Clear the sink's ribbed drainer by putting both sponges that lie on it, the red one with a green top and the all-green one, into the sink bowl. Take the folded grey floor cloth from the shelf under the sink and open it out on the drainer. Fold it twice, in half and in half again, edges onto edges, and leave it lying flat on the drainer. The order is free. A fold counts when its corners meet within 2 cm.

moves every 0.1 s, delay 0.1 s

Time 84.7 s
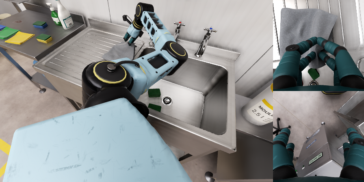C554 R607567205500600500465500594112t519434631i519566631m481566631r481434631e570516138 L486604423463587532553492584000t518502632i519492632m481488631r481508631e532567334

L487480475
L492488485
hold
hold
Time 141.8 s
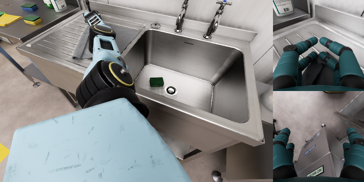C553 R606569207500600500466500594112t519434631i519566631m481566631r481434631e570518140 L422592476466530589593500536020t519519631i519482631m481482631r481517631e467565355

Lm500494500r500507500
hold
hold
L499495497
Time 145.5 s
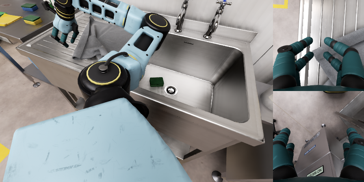C553 R606569207500600500466500594112t519434631i519566631m481566631r481434631e569518140 L418581382452586516533501594021t519519631i519481631m481481631r481519631e513556352

L505528501501477502500
L505529501501477502500
L504527500500479502500
L503521500500483501500
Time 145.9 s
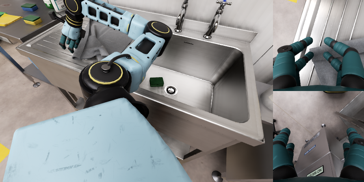C553 R606567204500600500466500594112t519434631i519566631m481566631r481434631e568517138 L420588381448585505510500599021t519519631i519481631m481481631r481519631e516559348

L502515500500487501500
hold
hold
hold
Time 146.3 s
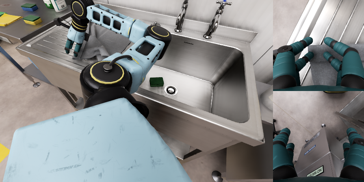C553 R606569207500600500466500594112t519434631i519566631m481566631r481434631e569518140 L420594383447585499498500600021t519519631i519481631m481481631r481519631e516563350

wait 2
L499501499
L499503499
L500505499e500505499
L500507499
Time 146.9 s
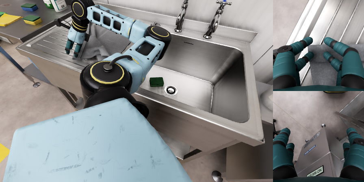C553 R606567204500600500466500594112t519434631i519566631m481566631r481434631e568517138 L420593381447585499499500600021t519519631i519481631m481481631r481519631e516562347

L500507498
L499507498501500499500
L499507498
L499499499500500500500
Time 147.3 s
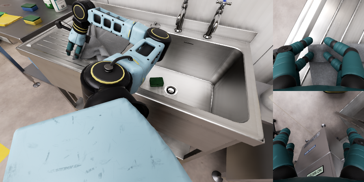C553 R606567204500600500466500594112t519434631i519566631m481566631r481434631e568517138 L420595381447585500499500600021t519519631i519481631m481482631r481519631e516563347

Lm500498501
hold
hold
Lm500498501
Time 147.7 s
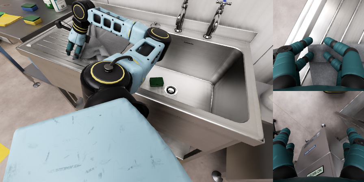C553 R606567205500600500466500594112t519434631i519566631m481566631r481434631e568517138 L420594381447585499499500600021t519519631i519481631m481481631r481519631e516563347

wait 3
L499499499500500499500t500496500i500505500m500504500r500496500
Lm500505500
Lt500496500i500505500m500506500r500495500
Lt500496500i500506500m500506500r500495500
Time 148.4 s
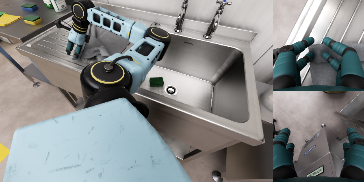C553 R605567204500600500466500594112t519434631i519566631m481566631r481434631e568517138 L420594381447585499499500600013t519515631i519485631m481485631r481516631e516563347

Lt500496500i500505500m500506500r500495500
Lt500496501i500505500m500506500r500495500
Lt500496501i500506500m500506500r500495500
Lt500495500i500506500m500506499r500495500
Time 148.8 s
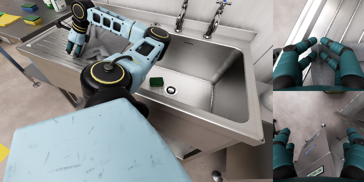C553 R606567204500600500466500594112t519434631i519566631m481566631r481434631e568517138 L420594381447585499499500600003t519510632i519491631m481490632r481512631e516562347

L500499500t500494500i500506500m500507499r500494500
L500492500t500494500i500506500m500508499r500493499
L499485500t500494500i500506500r500497499
L499478499501500500500t500496498i500506497m500507497r500493497
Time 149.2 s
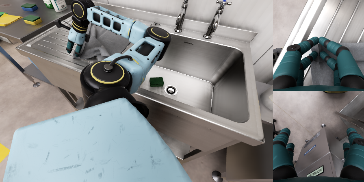C553 R605567205500600500466500594112t519434631i519566631m481566631r481434631e568517138 L421592381447585499499500600000t519506633i519494633m481492633r481511633e516562347

L499475499t500491496i500513494m500514494r500485494
L499480498t500486493i500520489m500521489r500478490
Lt500484491i500524486m500525486r500474487
L499495499
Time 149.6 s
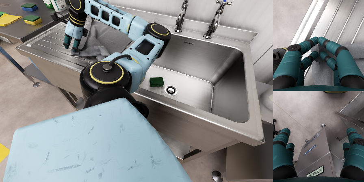C553 R606567204500600500466500594112t519434631i519566631m481566631r481434631e568517138 L421586381447585500499500600000t519505632i519494633m481493633r481510633e515560348

Lt500485492
hold
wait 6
L495497500500502498500
L488494500499504496500
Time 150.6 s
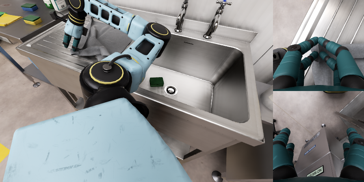C553 R606567204500600500466500594112t519434631i519566631m481566631r481434631e568517138 L420586381448585500499500600000t519505631i519494633m481493633r481510633e515560348

L475489502498507492500
L464486503498510488500
L453484504498513485500
L448486504497515484500
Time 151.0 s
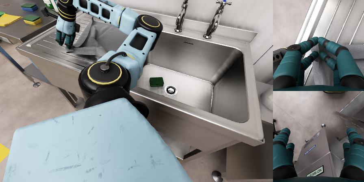C553 R605567204500600500466500594112t519434631i519566631m481566631r481434631e568517138 L411582382457590502508502600000t519505631i519494633m481493633r481510633e503553354

L446491504497515484500
L448498504497515484500
L450505503498514485500
L453510503498514485500
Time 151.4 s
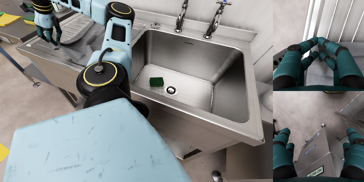C553 R606569207500600500466500594112t519434631i519566631m481566631r481434631e570518140 L396582386474597503523503597000t519505631i519494633m481493633r481510633e479549358

L455514503499513487500
L459515503499512488500
L467513502500509490500
L477509500500506493500
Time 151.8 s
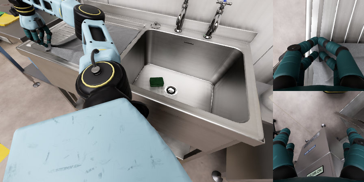C553 R606569207500600500466500594112t519434631i519566631m481566631r481434631e570518140 L383587388488599503536502593000t519505631i519494633m481493633r481510633e456550353

L487505499500504496500
hold
L498500499501501499500
hold
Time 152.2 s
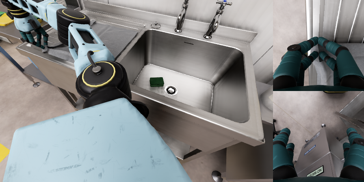C553 R606569207500600500466500594112t519434631i519566631m481566631r481434631e570518140 L380588388492600503539501592000t519505631i519494633m481493633r481510633e449550349

hold
hold
hold
hold
hold
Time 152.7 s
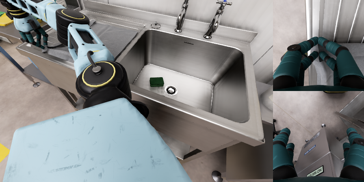C553 R606569207500600500466500594112t519434631i519566631m481566631r481434631e570518140 L380588388492600503539500592000t519505631i519494633m481493633r481510633e449550349

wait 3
L500499499500496500500
L500499499501490500500
L500499500501480500500
L500498500502471500500
L500498500503464500500
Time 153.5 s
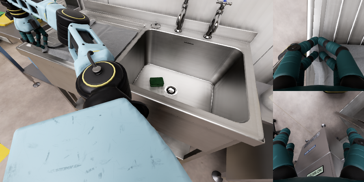C553 R606569207500600500466500594112t519434631i519566631m481566631r481434631e570518140 L380588388492600503527499596000t519505631i519494633m481493633r481510633e449550349

L500498500503460500500
L500498500503458500500
L500498500503457501500
L500498500503456501500
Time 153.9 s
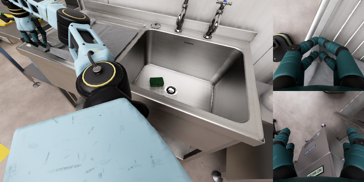C553 R606569207500600500466500594112t519434631i519566631m481566631r481434631e570518140 L380588388491600502485496599000t519505631i519494633m481493633r481510632e449550349

L501498501504456501500
L501498500504456500500
L501497500504456500500
L501497500503457500500
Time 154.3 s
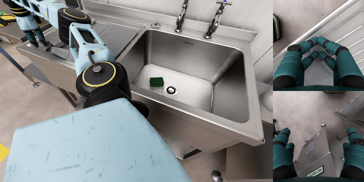C553 R606569207500600500466500594112t519434631i519566631m481566631r481434631e570518140 L380587389489599501441492581000t519505631i519494633m481493633r481509632e450550350

L500498500503460500500
L500498500502468500500
L500499500502476500500
L500499499501486500500
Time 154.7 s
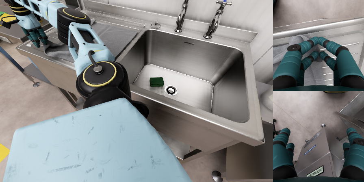C553 R606569207500600500466500594112t519434631i519566631m481566631r481434631e570518140 L380587389489599499414490550000t519505631i519494633m481493633r481509632e449550349

hold
hold
hold
hold
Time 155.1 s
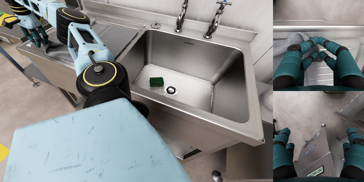C553 R606569207500600500466500594112t519434631i519566631m481566631r481434631e570518140 L380587389489599499410490542000t519505631i519494633m481493633r481509632e449550349

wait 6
L498495500502500501500
L497490500503500502500
L494481502506500505500
L491476503508500507500
L485479503510500509500
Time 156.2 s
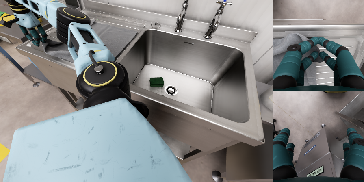C553 R606569207500600500466500594112t519434631i519566631m481566631r481434631e570518140 L379583390486599503410486542000t519505631i519494633m481493633r481509632e450549350

L480488503511500510500
L479503502510500509500
L480516501508500507500
L482525500505499505500
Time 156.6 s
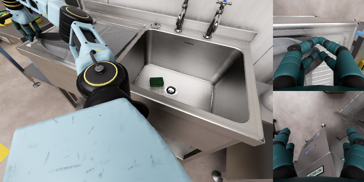C553 R606569207500600500466500594112t519434631i519566631m481566631r481434631e570518141 L373580391476596513412473540000t519505631i519494633m481493633r481509632e452550351

L484527500504499504500
L488523500
L492516499502500503500
L495509499
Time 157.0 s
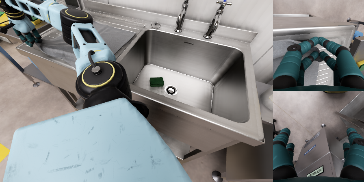C553 R606569207500600500466500594112t519434631i519566631m481566631r481434631e570518140 L369588392473595517413468538000t519505631i519494633m481493633r481510632e452551351

hold
L499501499
hold
hold
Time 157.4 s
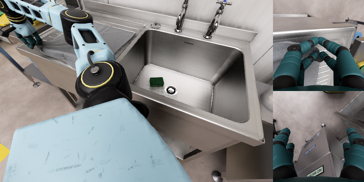C553 R606569207500600500466500594112t519434631i519566631m481566631r481434631e570518140 L368590392471594518414467538000t519505631i519494633m481493633r481510632e452551351

hold
hold
hold
hold
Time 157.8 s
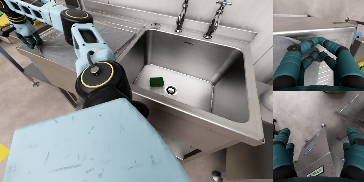C553 R606569207500600500466500594112t519434631i519566631m481566631r481434631e570518140 L368590392471594518414466538000t519505631i519494633m481493633r481510632e452551351

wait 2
L498504498499500499500
L497509497498500498500
L495513496497500497500
L495513496497500497500
L496510496
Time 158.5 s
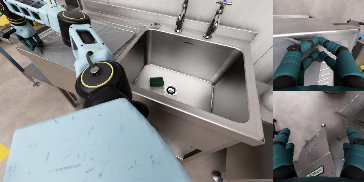C553 R606569208500600500466500594112t519434631i519566631m481566631r481434631e570518140 L367594391474595515413470539000t519505631i519494633m481493633r481510632e449552349

hold
hold
hold
hold
Lt500487493i500521488m500522488r500478488
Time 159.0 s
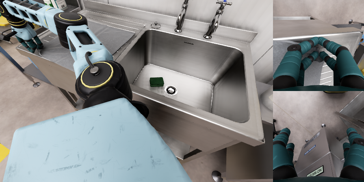C553 R606569207500600500466500594112t519434631i519566631m481566631r481434631e570518140 L366595390474596514413471539000t519505631i519494632m481493633r481510632e448552349

Lt500499497i500507494m500508494r500491494
Lt500514499i500489498m500490498r500508498
Lt500519500i500481499m500483499r500515499
Lm500481500r500517500
Lm500488499r500511500
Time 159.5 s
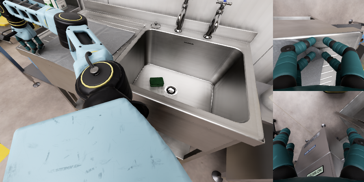C553 R606569207500600500466500594112t519434631i519566631m481566631r481434631e570518140 L366595390474596514413471539025t519522631i519480631m481479631r481521631e448552349

Lt500503500m500495500r500504500
Lm500499500
L500497499i500499500
L500492499i500499500
L500483500501500501500
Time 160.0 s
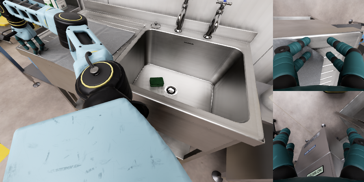C553 R606569207500600500466500594112t519434631i519566631m481566631r481434631e570518140 L366595391474596514413471539033t519525631i519476631m481475631r481525631e448552349

L501471500502500502500
L502467500499507504500t500498499i500503499m500503499r500497499
L502472500494521507500t500494499i500509498m500509498r500491498
L501482500488534509500t500498500i500503500m500503500r500497500
